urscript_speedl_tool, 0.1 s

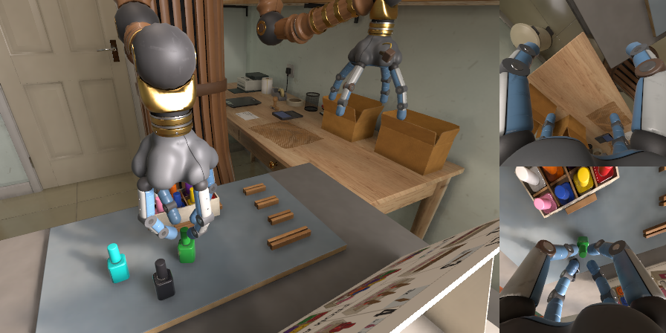R -113 339 393, -1 100 0, 74 0 -67, 31, tips 0 -25 179, 26 0 178, 0 25 179, -25 0 179. L 335 227 793, 0 100 -1, -79 -1 -61, 195, tips 0 110 179, 110 0 179, 0 -110 179, -110 0 179. Camera 445, 1 49 87, 100 -2 0

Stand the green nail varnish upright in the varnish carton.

speedl(in_tool([-0.001, 0.001, 0.042, 0.00, 0.00, 0.00]), a=5) # right
rq_move(214) # right
set_thumb([0.000, 0.000, 0.000]) # right
set_index([0.000, 0.000, 0.000]) # right
set_middle([0.000, 0.000, 0.000]) # right
set_ring([0.000, 0.000, 0.000]) # right
speedl(in_tool([0.000, 0.000, 0.000, 0.00, 0.00, 0.00]), a=5) # left
rq_move(0) # left
set_thumb([0.000, 0.000, 0.000]) # left
set_index([0.000, 0.000, 0.000]) # left
set_middle([0.000, 0.000, 0.000]) # left
set_ring([0.000, 0.000, 0.000]) # left
